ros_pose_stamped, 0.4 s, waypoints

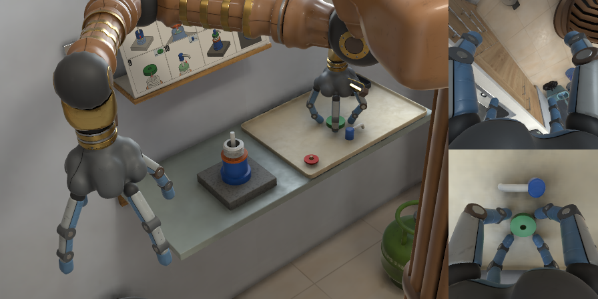R 623 79 26, 0 0 -100, 38 93 0, 70, tips 0 -45 178, 45 0 179, 0 45 179, -45 0 178. L -65 729 400, 0 0 -100, 57 -82 0, 195, tips 0 110 179, 110 0 179, 0 -110 179, -110 0 179. Camera -844 660 1107, 79 -12 -60, -21 -97 -8
right_pose: {position: {x: 0.6231, y: 0.0790, z: 0.0258}, orientation: {x: -0.193, y: -0.981, z: 0.000, w: 0.001}}
right_gripper: {position: 0.0704}
right_thumb: {thumb_x: 0.0000, thumb_y: -0.0451, thumb_z: 0.1784}
right_index: {index_x: 0.0451, index_y: -0.0003, index_z: 0.1786}
right_middle: {middle_x: 0.0001, middle_y: 0.0449, middle_z: 0.1786}
right_ring: {ring_x: -0.0453, ring_y: 0.0001, ring_z: 0.1783}
left_pose: {position: {x: -0.0645, y: 0.7287, z: 0.4000}, orientation: {x: -0.954, y: -0.299, z: 0.001, w: 0.002}}
left_gripper: {position: 0.1954}
left_thumb: {thumb_x: 0.0000, thumb_y: 0.1098, thumb_z: 0.1788}
left_index: {index_x: 0.1098, index_y: 0.0000, index_z: 0.1788}
left_middle: {middle_x: 0.0000, middle_y: -0.1099, middle_z: 0.1788}
left_ring: {ring_x: -0.1098, ring_y: 0.0000, ring_z: 0.1788}

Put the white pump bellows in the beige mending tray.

right_pose: {position: {x: 0.5678, y: 0.1907, z: 0.1029}, orientation: {x: -0.193, y: -0.981, z: 0.000, w: 0.001}}
right_gripper: {position: 0.0719}
right_thumb: {thumb_x: 0.0000, thumb_y: -0.0458, thumb_z: 0.1792}
right_index: {index_x: 0.0457, index_y: -0.0003, index_z: 0.1789}
right_middle: {middle_x: 0.0001, middle_y: 0.0454, middle_z: 0.1789}
right_ring: {ring_x: -0.0458, ring_y: 0.0001, ring_z: 0.1783}
left_pose: {position: {x: -0.0647, y: 0.7288, z: 0.3998}, orientation: {x: -0.954, y: -0.299, z: 0.001, w: 0.002}}
